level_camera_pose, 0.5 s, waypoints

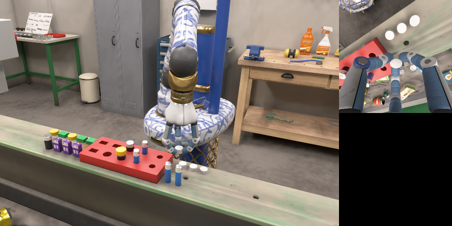R 37 405 668, 0 100 1, 12 1 -99, 16, tips 0 -14 146, 14 8 146, -16 9 146. Base. Camera 492, 1 40 91, 100 -2 0
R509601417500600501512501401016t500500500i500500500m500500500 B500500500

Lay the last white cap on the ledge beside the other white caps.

R535610415500600501513501401001t500512494i484493492m518490490
